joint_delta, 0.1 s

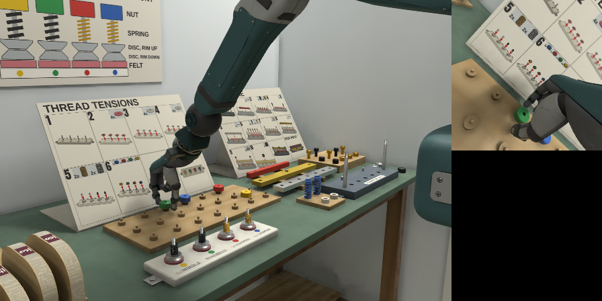R joints -5 64 78 -1 -1, 742 70 34, 2 -1 -100, 99 10 2, 23, tips 15 20 125, 15 74 126, 6 43 74. Torso joints 701. Camera -17 574 341, 72 -66 -20, -68 -74 0

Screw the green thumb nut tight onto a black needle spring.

R500500500500500491t500506500i500494500m500500500
